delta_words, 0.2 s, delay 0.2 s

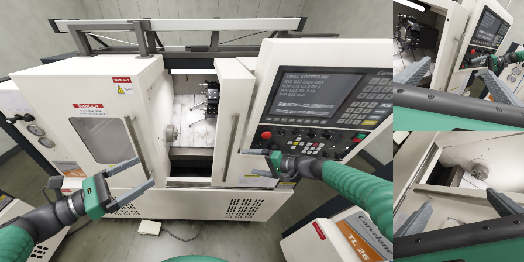R 252 509 394, -59 58 57, -49 -81 32, 110. L -174 358 243, 76 7 65, 65 -12 -75, 110. Base. Head 1 39. Camera 1929, 0 63 78, 100 1 0

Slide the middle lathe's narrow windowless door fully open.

R left 30 down 30 away 65 tipaway 21 ccw 18 tipright 39 L right 0 tipaway 0 B500500500
